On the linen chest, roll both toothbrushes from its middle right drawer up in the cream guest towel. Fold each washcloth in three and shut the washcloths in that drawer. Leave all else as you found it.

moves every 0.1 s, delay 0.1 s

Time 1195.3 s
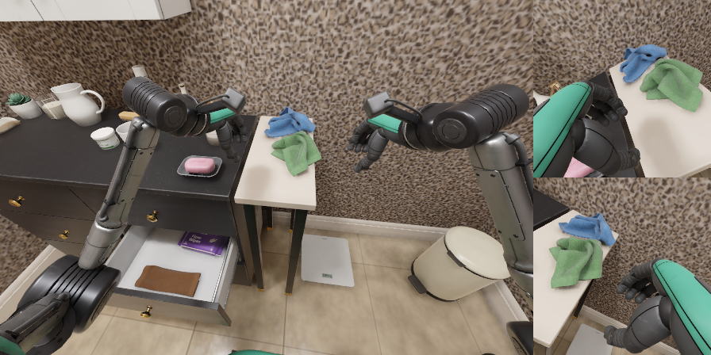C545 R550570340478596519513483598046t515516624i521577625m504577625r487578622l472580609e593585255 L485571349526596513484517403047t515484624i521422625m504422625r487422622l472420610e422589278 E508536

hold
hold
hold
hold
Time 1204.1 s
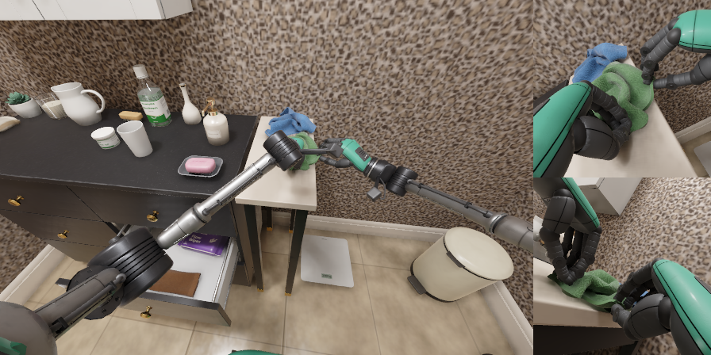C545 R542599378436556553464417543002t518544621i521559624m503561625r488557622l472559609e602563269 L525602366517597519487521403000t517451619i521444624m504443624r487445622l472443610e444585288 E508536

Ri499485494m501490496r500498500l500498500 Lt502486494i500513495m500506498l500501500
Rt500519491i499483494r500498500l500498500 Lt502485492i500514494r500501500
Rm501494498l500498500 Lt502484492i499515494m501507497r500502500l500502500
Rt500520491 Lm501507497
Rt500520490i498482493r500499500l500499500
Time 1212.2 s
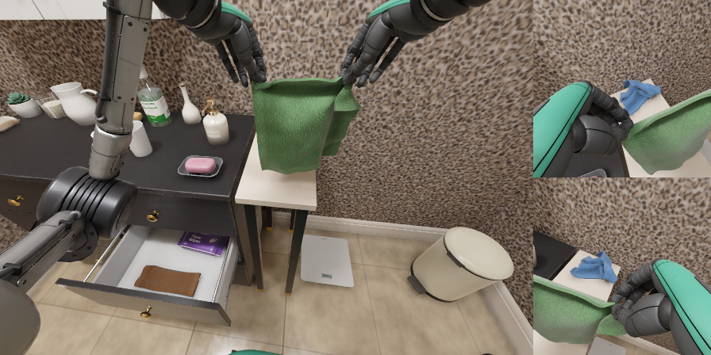C545 R537531347470594517513486598000t517545622i523559626m504556625r488551622l472553609e610499255 L498534352534594509487514402000t516449620i523445625m503445625r487450621l472448610e433561302 E508536

hold
hold
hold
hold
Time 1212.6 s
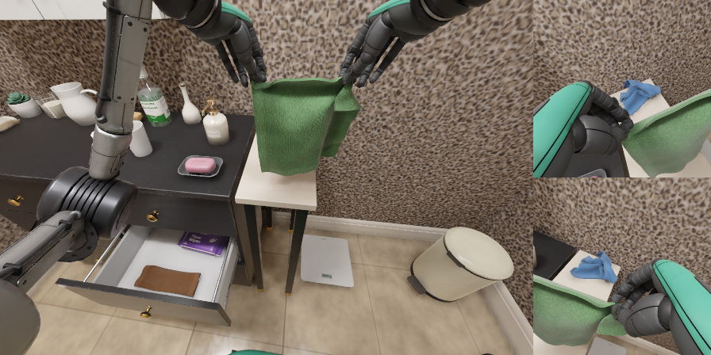C545 R537531347470594517513486598000t517545622i523559626m504556625r488551622l472553609e610499255 L498534352534594509487514402000t516449620i523445625m503445625r487450621l472448610e433561302 E508536

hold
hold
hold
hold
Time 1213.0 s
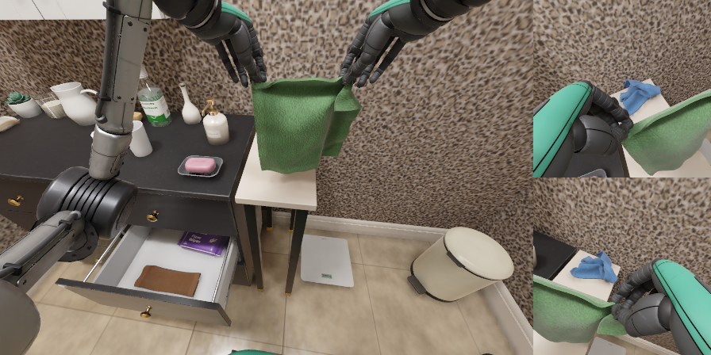C545 R537531347470594517513486598000t517545622i523559626m504556625r488551622l472553609e610499255 L498534352534594509487514402000t516449620i523445625m503445625r487450621l472448610e433561302 E508536

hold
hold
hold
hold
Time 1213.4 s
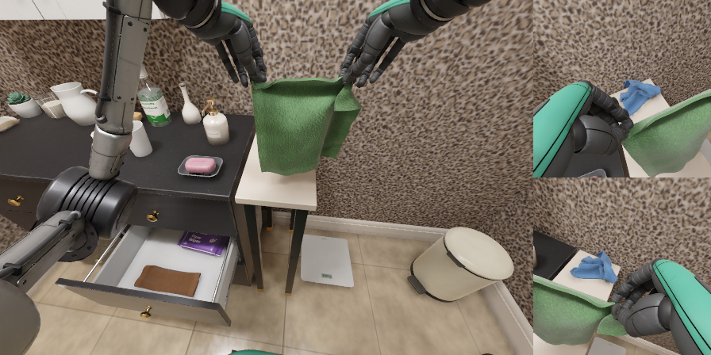C545 R537531347470594517513486598000t517545622i523559626m504556625r488551622l472553609e610499255 L498534352534594509487514402000t516449620i523445625m503445625r487450621l472448610e433561302 E508536

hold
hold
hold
R498497495499500500500 L497497496499500500500e495496500
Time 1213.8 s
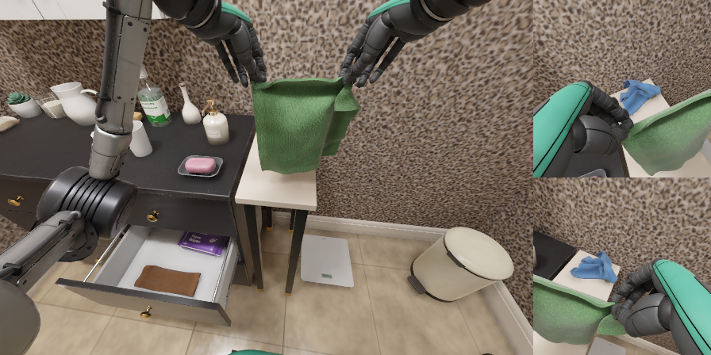C545 R537531347470594517513486598000t517545622i523559626m504556625r488551622l472553609e610499255 L498534352534594509487514402000t516449620i523445625m503445625r487450621l472448610e433561302 E508536

R495495491 L494495491e490493500
R491492487498500501500 L491492487498500500500e485490500
R490491484 L490492484498500501500e482488500
R489490483498500500500 L488490483498500501500e480486499
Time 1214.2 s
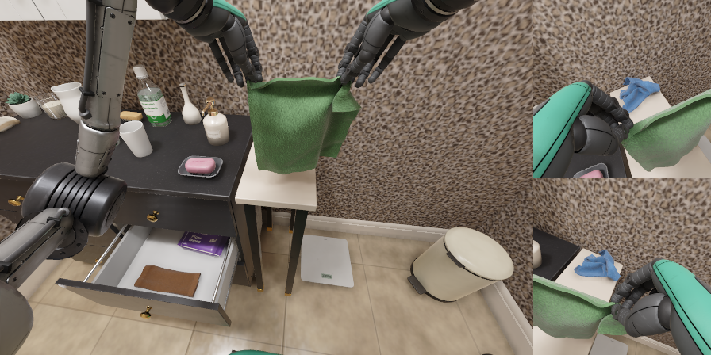C545 R534530343469594515513488598000t517545622i523559626m504556625r488551622l472553609e610498254 L496532349534594507487512402000t516449620i523445625m503445625r487450621l472448610e430559302 E508536

R488491483497500500500 L488491482497500500500e480486498
R488490483497500500500 L489490482497500500500e481485498
R490491484498500500500 L489491483e482486498
R492492486498500500500 L491492486498501501500e484488497
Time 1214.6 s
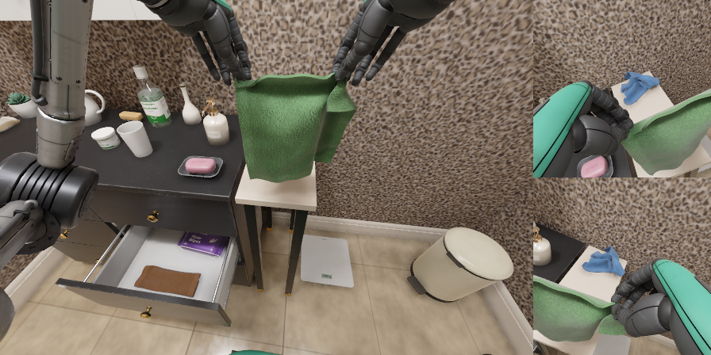C545 R530526336469594513513491599000t517544622i523559626m504556625r488551622l472553609e609495253 L491529341533594504487509401000t516449620i523445625m503445625r487450621l472448610e422554301 E508536

R493494489498500501500 L493494489e488491497
R496496494 L496496493499500500500e494494498
hold
R500499500 L500500500499500500500
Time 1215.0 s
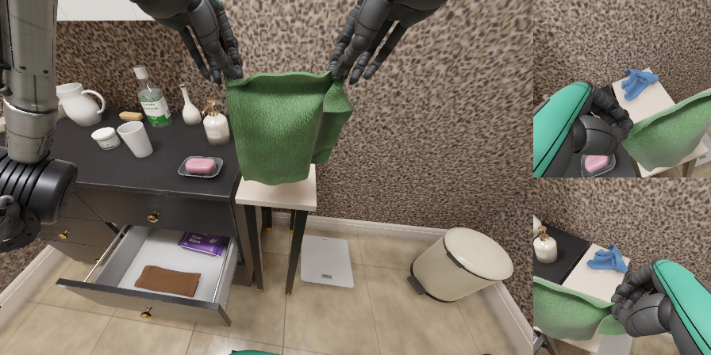C545 R527524332469594511514493599000t517544622i523559626m504556625r488551622l472553609e609494252 L489527337533594503487508401000t516449620i523445625m503445625r487450621l472448610e417550301 E508536

hold
E502501
E514509
E532519
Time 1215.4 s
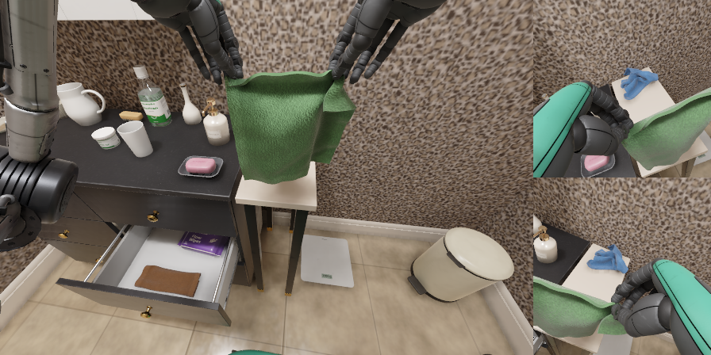C545 R528524332469594511514493599000t517544622i523559626m504556625r488551622l472553609e609494252 L489527337533594502486507401000t516449620i523445625m503445625r487450621l472448610e417550301 E508536

E544526
E537522
hold
hold
